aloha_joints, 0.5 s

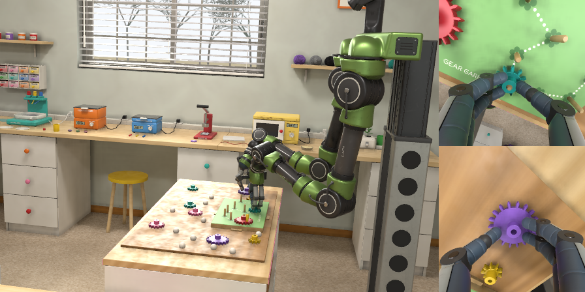R joints 31 5 105 39 -96 114, 476 -381 799, 0 0 -100, -72 -70 0, 28, tips 0 -23 146, 12 22 147, -12 21 147. L joints -37 1 113 18 -78 154, 409 -70 820, -1 0 -100, 42 -91 -1, 12, tips 0 14 145, 12 -15 147, -12 -16 147. Torso joints 573. Base. Camera 255 1837 1434, 16 -97 -20, -98 -17 4
[-0.649, 0.021, 1.964, 0.311, -1.361, 2.694, 0.09, 0.000, 0.014, 0.145, 0.012, -0.015, 0.147, -0.012, -0.016, 0.147, 0.546, 0.080, 1.834, 0.676, -1.678, 1.982, 0.22, 0.000, -0.023, 0.146, 0.012, 0.022, 0.147, -0.012, 0.021, 0.147, 0.573, 0.000, 0.000, 0.000]

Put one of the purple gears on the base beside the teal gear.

[-0.650, 0.015, 1.951, 0.312, -1.341, 2.688, 0.00, 0.000, 0.011, 0.144, 0.012, -0.012, 0.146, -0.012, -0.012, 0.145, 0.548, 0.079, 1.829, 0.676, -1.674, 1.976, 0.15, 0.000, -0.018, 0.146, 0.012, 0.018, 0.147, -0.012, 0.016, 0.147, 0.573, 0.000, 0.000, 0.000]
